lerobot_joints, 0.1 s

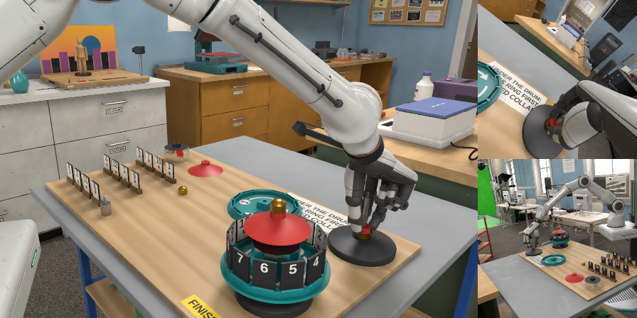R joints 0 44 81 30 29 -62, 808 81 72, 1 1 -100, 91 42 1, 19, tips 22 44 177, 34 84 178, 9 85 178, -14 61 79, -31 59 72. Torso joints 518. Base. Camera 335 -515 465, 29 89 -34, 95 -31 2
{"j1.pos": -0.3, "j2.pos": 43.9, "j3.pos": 81.1, "j4.pos": 30.3, "j5.pos": 28.6, "j6.pos": -61.9, "grip.pos": 14, "thumb_x.pos": 21.8, "thumb_y.pos": 44.3, "thumb_z.pos": 176.8, "index_x.pos": 34.2, "index_y.pos": 84.0, "index_z.pos": 178.4, "middle_x.pos": 9.1, "middle_y.pos": 85.0, "middle_z.pos": 177.8, "ring_x.pos": -14.4, "ring_y.pos": 60.9, "ring_z.pos": 79.4, "little_x.pos": -31.1, "little_y.pos": 59.3, "little_z.pos": 71.9, "t1.pos": 518.2, "forward.pos": 0.0, "left.pos": 0.0, "turn_left.pos": 0.0}

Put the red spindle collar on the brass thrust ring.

{"j1.pos": -0.3, "j2.pos": 43.8, "j3.pos": 81.2, "j4.pos": 30.5, "j5.pos": 28.6, "j6.pos": -61.9, "grip.pos": 3, "thumb_x.pos": 22.9, "thumb_y.pos": 47.4, "thumb_z.pos": 175.9, "index_x.pos": 34.2, "index_y.pos": 82.0, "index_z.pos": 177.4, "middle_x.pos": 9.1, "middle_y.pos": 84.0, "middle_z.pos": 176.8, "ring_x.pos": -14.6, "ring_y.pos": 61.3, "ring_z.pos": 78.9, "little_x.pos": -30.5, "little_y.pos": 59.3, "little_z.pos": 71.9, "t1.pos": 518.0, "forward.pos": -0.2, "left.pos": 0.1, "turn_left.pos": 0.0}
